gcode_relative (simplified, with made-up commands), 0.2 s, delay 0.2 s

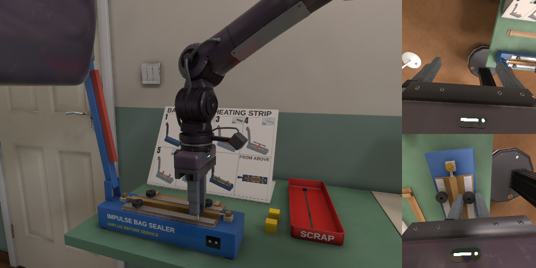R 332 -174 99, 0 -1 -100, -100 2 0, 24. L 494 289 402, 0 0 -100, 0 -100 0, 110. Base. Camera -130 -349 341, 92 33 -18, 34 -94 0

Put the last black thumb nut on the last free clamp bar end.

T1 G91 G1 X0.6 Y-0.4 Z-1.4 A0.0 B0.0 C0.0 S20.0
